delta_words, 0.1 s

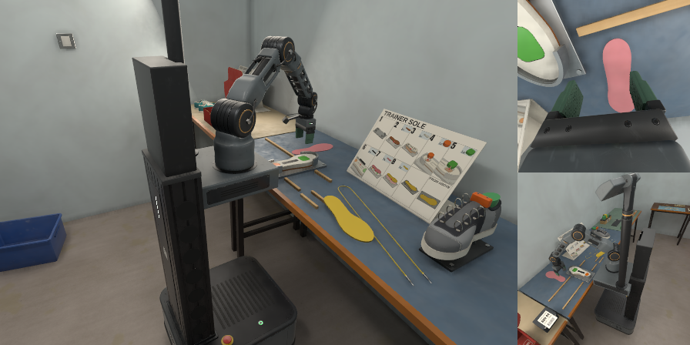R 223 514 1377, 0 100 -1, -42 0 91, 76. Base. Camera 599, 0 45 89, 100 -1 0

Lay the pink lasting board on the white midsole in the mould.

R right 21 down 24 away 40 tipright 1 B500500500
